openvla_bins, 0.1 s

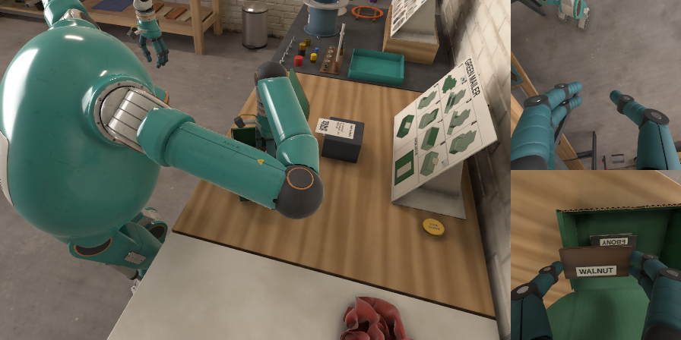R 30 -36 946, -2 72 70, -15 -69 71, 96, tips 0 -57 146, 12 56 147, -12 56 147. L -355 -387 1253, -2 72 70, -80 -42 42, 40, tips 0 29 146, 12 -28 147, -12 -28 146. Base. Camera 742, 1 -72 -70

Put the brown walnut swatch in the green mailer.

127 125 138 128 129 127 163 128 128 128 128 128 128 128 128 128 128 128 128 128 128 128 81 128 128 128 128 128 128 128 128 128 128 128 128
